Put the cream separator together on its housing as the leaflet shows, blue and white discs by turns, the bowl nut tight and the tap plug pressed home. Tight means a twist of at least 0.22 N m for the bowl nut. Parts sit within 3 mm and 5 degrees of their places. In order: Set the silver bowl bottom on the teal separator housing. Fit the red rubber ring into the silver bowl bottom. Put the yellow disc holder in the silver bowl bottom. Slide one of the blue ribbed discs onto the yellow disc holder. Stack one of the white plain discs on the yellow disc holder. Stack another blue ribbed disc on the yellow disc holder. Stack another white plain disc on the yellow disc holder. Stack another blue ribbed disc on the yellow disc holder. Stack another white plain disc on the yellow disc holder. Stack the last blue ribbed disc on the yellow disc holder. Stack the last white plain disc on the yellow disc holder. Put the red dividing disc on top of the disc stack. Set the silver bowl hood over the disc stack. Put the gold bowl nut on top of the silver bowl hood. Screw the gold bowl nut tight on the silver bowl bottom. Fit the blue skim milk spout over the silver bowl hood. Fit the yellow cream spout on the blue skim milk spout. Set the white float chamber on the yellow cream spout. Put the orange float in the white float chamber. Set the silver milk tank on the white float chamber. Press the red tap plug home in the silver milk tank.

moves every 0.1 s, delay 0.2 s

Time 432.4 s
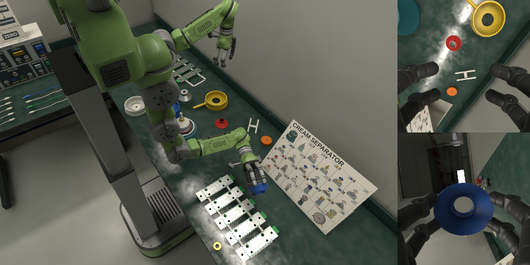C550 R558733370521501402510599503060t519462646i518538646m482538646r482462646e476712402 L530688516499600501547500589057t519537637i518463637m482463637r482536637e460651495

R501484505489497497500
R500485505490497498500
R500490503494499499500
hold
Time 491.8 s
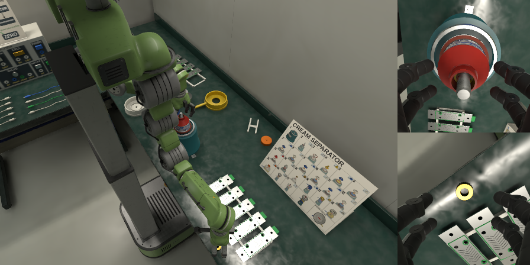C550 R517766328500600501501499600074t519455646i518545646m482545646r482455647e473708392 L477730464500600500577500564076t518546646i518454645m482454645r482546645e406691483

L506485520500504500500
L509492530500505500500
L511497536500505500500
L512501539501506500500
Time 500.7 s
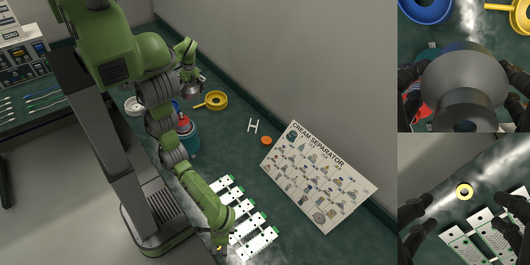C550 R517766328500600501501499600074t519455646i518545646m482545646r482455647e473708392 L487721499500600501589500545078t519548647i518454646m482453646r482548647e416682482

L492494471499496500500
L492494472500496500500
L491495472500496500500i501533495m501534494r501462492
L491495472499496500500i501533495m501534494r501462492
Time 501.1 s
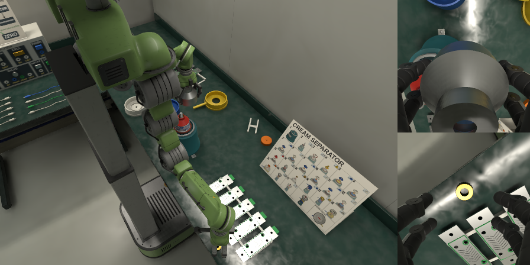C550 R517766328500600501501499600074t519455646i518545646m482545646r482455647e473708392 L484719486500600501586499551078t519548647i518454646m482453646r482548647e412682481

L492496475499497501500i501533495m501534494r501462492
L492497479499498501500i501534495m501534494r501463493
L492499482499499500500i501534495m501534494r501463493
L492500484i501534495m501534494r501463493
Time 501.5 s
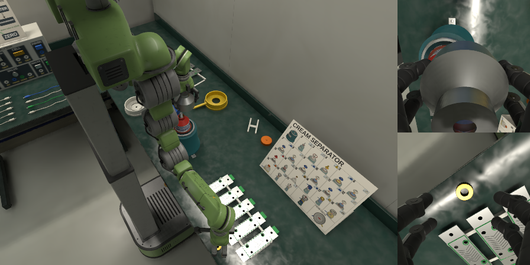C550 R517766328500600501501499600074t519455646i518545646m482545646r482455647e473708392 L481717475500600501583500556078t519548647i518454646m482453646r482547646e410682481

L493499485i501534494m501534494r501463492
L493500486i501534494m501534494r501463492
L493500486i502534494m502534494r501463492
L493499488t499480498i502534494m502534494r502463492
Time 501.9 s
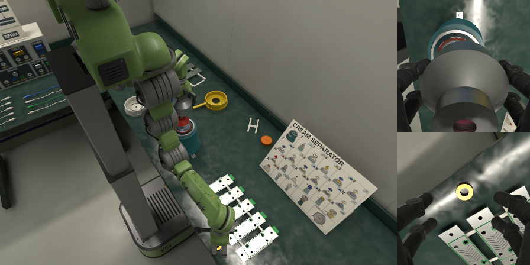C550 R517766328500600501501499600074t519455646i518545646m482545646r482455647e473708392 L478717468500600501583500556078t519548647i518454647m482453646r482547646e408683482

L495499493i502534494m502534494r502463492
Li502534494m502534494r502463492
Li502534494m502534494r502463492
Li502534494m502534494r502463492
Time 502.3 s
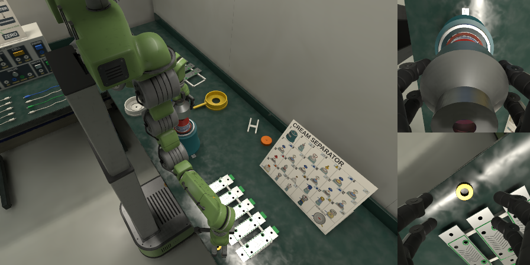C550 R517766328500600501501499600074t519455646i518545646m482545646r482455647e473708392 L476718464500600500583500556078t519548647i518454647m482453646r482547646e407683483

Li502534494m502534494r502463492
Li502534494m502534494r502463492
L500501500i502534494m502534494r502463492
L500504500i502534494m502534494r502463492
L500507501i502534494m502534494r502463492
L500508501i502534494m502534494r502463492e499503500
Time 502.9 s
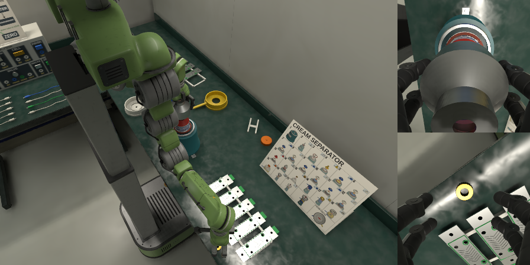C550 R517766328500600501501499600074t519455646i518545646m482545646r482455647e473708392 L477718464500600500583500556078t519548647i518454647m482453646r482547646e407683483

Re500503501 L500510501i502534494m502534494r502463492
L500512500i502534494m502534494r502463492e498505501
L499514500i502534494m502534494r502463492
L498514500i502534494m502534494r502463492
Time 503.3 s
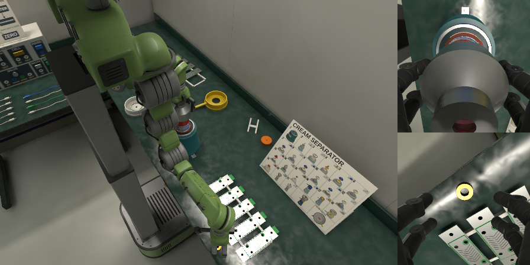C550 R517766328500600501501499600074t519455646i518545646m482545646r482455647e473708392 L477723464500600500583500556078t519548647i518454647m482453646r482547646e407686483

L498515500i502534494m502534494r502463492
L499515500i502534494m502534494r502463492
L499515501i502534494m502534494r502463492
L499514501i502534494m502534494r502463492
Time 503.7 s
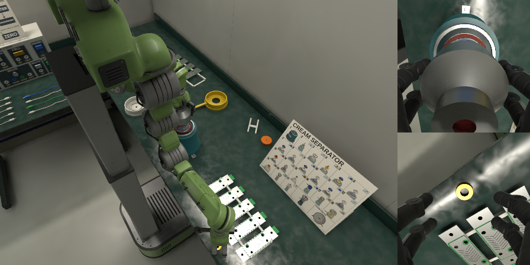C550 R517766328500600501501499600074t519455646i518545646m482545646r482455647e473709392 L477729464500600500583500556078t519548647i518454647m482453646r482547646e406689483

L498514501i502534494m502534494r502463492
L499513501i502534494m502534494r502463492
L499510501i502534494m502534494r502463492
Li502534494m502534494r502463492
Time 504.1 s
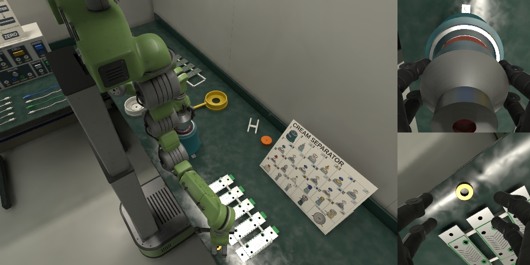C550 R517766328500600501501499600074t519455646i518545646m482545646r482455647e473709392 L477735464500600500583500556078t519548647i518454647m482453646r482547646e405693483

L499500501i502534494m502534494r502463492
Li502534494m502534494r502463492
Li502534494m502534494r502463492
Li503534494m502534494r502463492
Li503534494m503534494r502463492
L499500501i503534494m503534494r503463492
Li503534494m503534494r503463492
Li503534494m503534494r503463492
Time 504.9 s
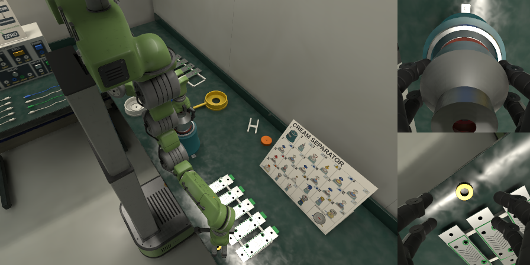C550 R517766328500600501501499600074t519455646i518545646m482545646r482455647e473709392 L477737464500600500583500556078t519548647i518454647m482453646r482547646e405695483

Li503534494m503534494r503463492
Li503534494m503534494r503463492
Li503534494m503534494r503463492
L499501500i503534494m503534494r503463492
L499503500i503534494m503534494r503463492
L499503500i503534494m503534494r503463492
L499503500i503534494m503534494r503463492
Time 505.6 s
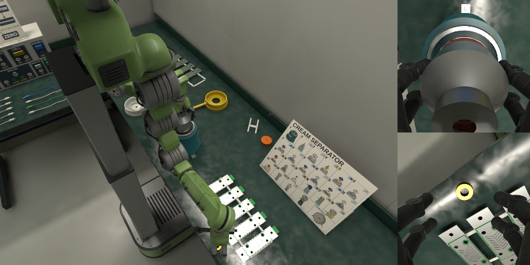C550 R517766328500600501501499600074t519455646i518545646m482545646r482455647e473709392 L477738464500600500583500556078t519548647i518454647m482453646r482547646e405695483

L499503501i503534494m503534494r503463492
L499503501i503534494m503534494r503463492
L500502500i503534494m503534494r503463492
Li503534494m503534494r503463492
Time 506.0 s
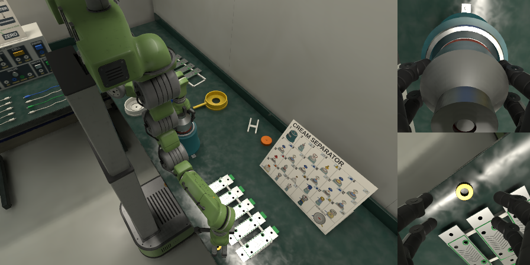C550 R517766328500600501501499600074t519455646i518545646m482545646r482455647e473709392 L476740464500600500583500556078t519548647i518454647m482453646r482547646e404696484

Lt498480498i503534494m503534494r503463492
L499499501i503534494m503534494r503463492
Li503534494m503535494r503463492
L499501501i503534494m503535494r503463492
L499503501i503534494m503535494r503463492
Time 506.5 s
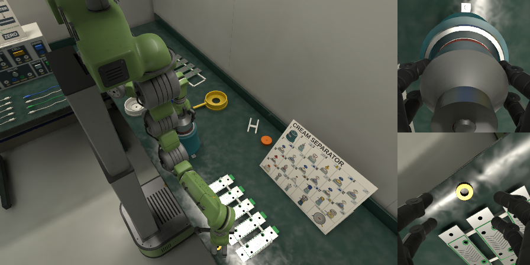C550 R517766328500600501501499600074t519455646i518545646m482545646r482455647e473709392 L477740464500600500583500556078t518548647i518454647m482453646r482547646e404696484

L499504500i503534494m503535494r503463492
L500503500i503534494m503535494r503463492
L499503500i503534494m503535494r503463492
L499503501i503534494m503535494r503463492
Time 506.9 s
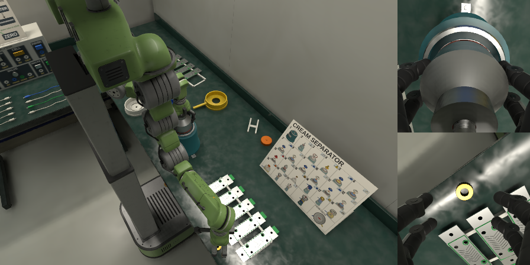C550 R517766328500600501501499600074t519455646i518545646m482545646r482455647e473709392 L477742464500600500583500556078t518548647i518454647m482453646r482547646e404697484

L499502501i503534494m503535494r503463492
Li503534494m503535494r503463492
Li503534494m503535494r503463492
Li503534494m503535494r503463492
L499502501t499485499i502526497m502526497r502472496
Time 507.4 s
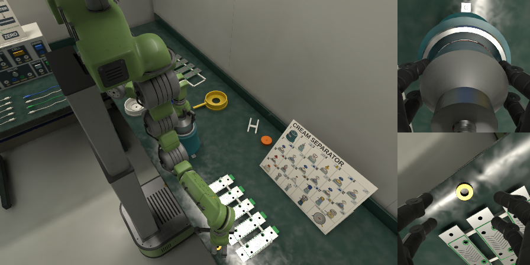C550 R517766328500600501501499600074t519455646i518545646m482545646r482455647e473709392 L477743464500600500583500556078t518548647i518454646m482453646r482547646e404697484

Lt500495500i501509500m501509500r501490500
Lt500501500i500499500m500499500r500501500
Lt500501500i500499500m500499500r500501500
Lt500501500i500498500m500499500r500501500
Lt500502500i500498500m500498500r500501500
Lt500505500i500494500m500495500r500505500
Lt500505500i500494500m500493500r500506500
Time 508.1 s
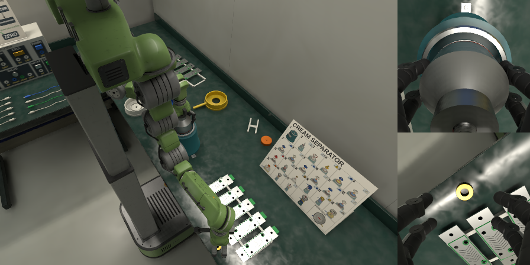C550 R517766328500600501501499600074t519455646i518545646m482545646r482455647e473709392 L476743464500600500583500556083t518550647i518451646m482451646r482550646e404697484

Lt500503500m500496500r500504500
hold
hold
hold
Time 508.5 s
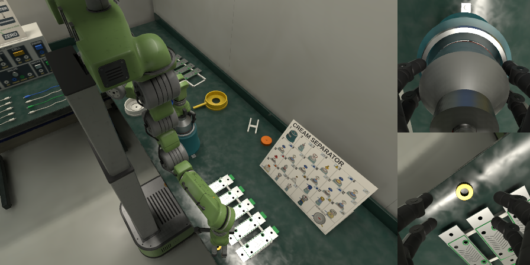C550 R517766328500600501501499600074t519455646i518545646m482545646r482455647e473709392 L476743464500600500583500556094t518555647i518445647m482445646r482555646e404697484

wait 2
R499500501500498500500t500506500i500494500m500494500r500506500 L499491500
R499501501500494500500t500511500i500488500m500488500r500511500 L499482500
R500502501500490500500t500512500i500488500m500488500r500512500 L499476501
R500502501499487500500t500501500i500498500m500498500r500502500 L498476501
R500502500499485500500t500506499i500491499m500491499r500509499 L499474500
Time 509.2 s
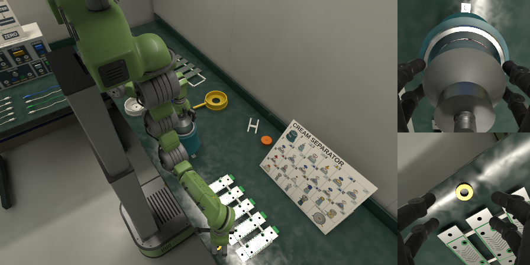C550 R517767328500600501498499600063t519461647i518540646m482540646r482460647e473709392 L476740464500600500583500556094t518555647i518445647m482445646r482555646e404696484

R499502500500483499500t500504500i500496500m500496500r500505500 L500474500
R499503500500482499500t500505499i500493499m500494499r500507499 L501475504
R499503501500481500500t500501500i500500501m500500501r500501500 L502477509
R499503501500481500500t500503500i500496500m500496500r500505500 L505484520500499501500
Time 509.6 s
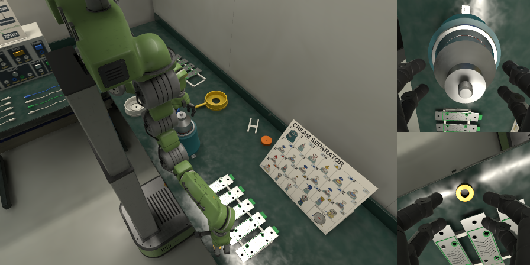C550 R517768328500600500477500597046t519468646i518530646m482530646r482469646e473709392 L476729464500600500583500556094t518555647i518445647m482445646r482555646e405691483

R499503501500482500500t500500501i500501501m500501501r500499501 L508492530
R498504501499482500500i500501500m500501500 L510497536500498500500
R499504501499482500500 L511497537
R499504501500482500500 L510497536501499500500
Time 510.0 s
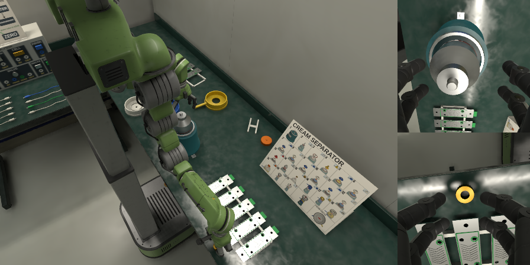C550 R517769328500600501452499588041t519471646i518528646m482528646r482473646e473709392 L478722472499600500582501557094t518555647i518445647m482445646r482555646e407685482

R499503501500482500500 L509498536501499500500
R498503501500482500500 L507499537
R498503501500482500500 L504500538501498499500
R499503500500482500500 L501503539501497500500
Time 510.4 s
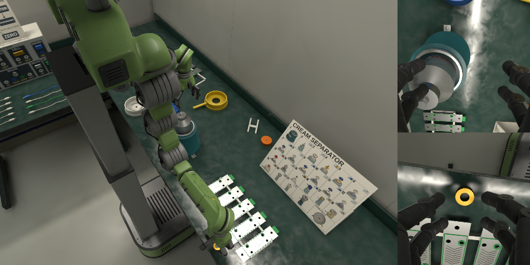C550 R516771328500600500431500572044t519470647i518530647m482530646r482471647e473709392 L483722486499600499581501558094t518555647i518445647m482445646r482555646e411683481

R499503500500481500500 L498505539501497500500
R499503501500481500500 L496507538501497500500
R499503501500482500500 L494508536501496499500
R500503501499482499500 L492509535501496500500
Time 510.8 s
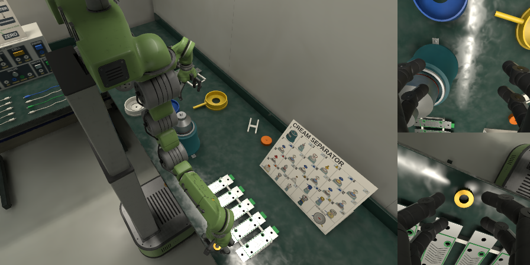C550 R516773329500600500414500551044t519470647i518530646m482530646r482471647e473709392 L484723502499600499579501561094t518555647i518445647m482445646r482555646e414683481

R500503500499482499500 L490509535501496500500
R499503500500482500500 L490510536501497500500
R499503499500482500500 L491510536501497500500
R499503500500482500500 L493509535501497500500
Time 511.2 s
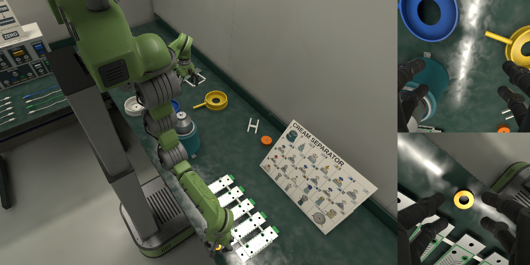C550 R516774329500600500404500527044t519470647i518530646m482530646r482471647e473709393 L481726517499600500576501565094t518555647i518445647m482445646r482555646e416685483

R499503501500482500500 L493509534501496500500
R499503501500484500500 L494507528
R499502500500486500500 L494506520501498500500
R499501500500490500500 L496503510
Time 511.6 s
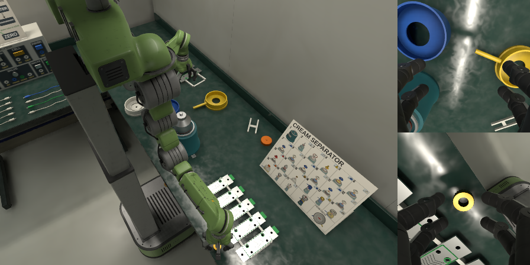C550 R516776329500600500400500501044t519470647i518530646m482530646r482471647e473709392 L478730532499600500573501569094t518555647i518445647m482445646r482555646e420686486

R499501500499493500500
hold
hold
hold
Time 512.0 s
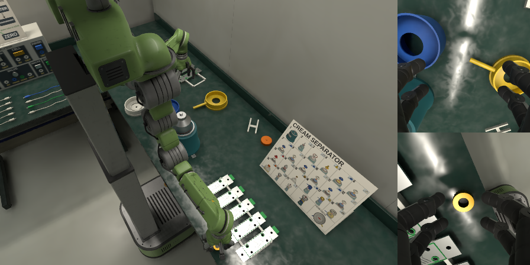C550 R516777329500600500401499485044t519470647i518530646m482530646r482471647e473709392 L477732537499600500572500570094t518555647i518445647m482445646r482555646e421687488

R499499500
hold
R499501500
R500504500
R500507500
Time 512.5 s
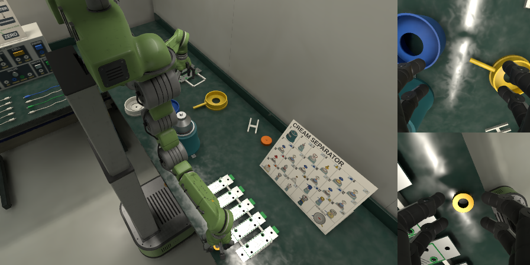C550 R516777329500600499401499484044t519470647i518530646m482530646r482471647e473709393 L477732537499600501572500570094t518555647i518445647m482445646r482555646e421687488

R500508500
R499508500
R499507500
R499507501
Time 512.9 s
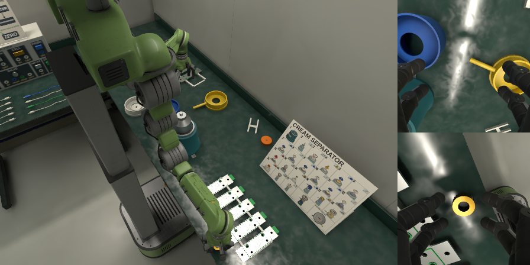C550 R516780329499600499401499484044t519470647i518530646m482530646r482471647e473709392 L477732537499600501572500570094t518555647i518445647m482445646r482555646e421687488

R499508501
R499506500500500499500
hold
hold
